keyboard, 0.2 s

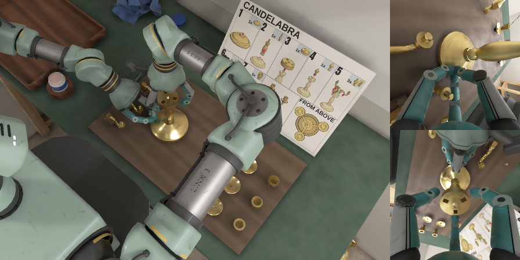R -49 845 547, -1 100 0, 67 0 74, 67, tips 0 -42 146, 36 21 146, -36 21 146. L -100 968 561, 67 69 -26, 65 -72 -25, 0, tips 0 5 146, 5 -4 146, -5 -4 146. Base. Camera 1011, 3 88 47, 100 -3 0

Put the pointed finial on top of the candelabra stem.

R> d2 r19 L> z44
